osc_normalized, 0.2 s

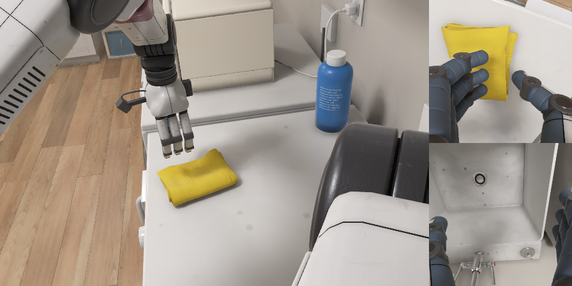R 507 23 547, 0 0 -100, 0 100 0, 126, tips 0 -75 145, 23 74 147, 0 74 147, -23 74 147. L 377 653 395, 0 -2 -100, -22 97 -2, 27, tips 0 23 145, 23 -23 147, 0 -22 146, -23 -23 147. Camera 430 -73 901, 3 81 -58, 99 -11 -9

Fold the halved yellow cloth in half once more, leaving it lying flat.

[0.000, 0.001, 0.000, 0.000, 0.000, 0.000, -1.00, 0.000, 0.000, 0.000, 0.000, 0.000, 0.000, 0.000, 0.000, 0.000, 0.000, 0.000, 0.000, -0.051, -0.031, -0.194, -0.011, 0.000, 0.001, 0.57, 0.000, 0.000, 0.000, 0.000, 0.000, 0.000, 0.000, 0.000, 0.000, 0.000, 0.000, 0.000]
